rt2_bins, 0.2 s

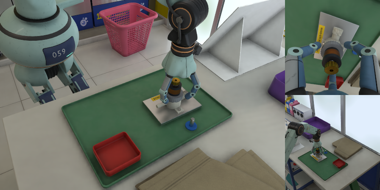R 573 52 62, -1 0 -100, 85 -53 -1, 66, tips 0 -41 146, 36 20 146, -35 21 146. Camera 822 -419 531, -46 58 -68, 77 64 3

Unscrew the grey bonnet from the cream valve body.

0 127 128 128 128 126 46 137 128 128 128 128 128 128 128 128 128
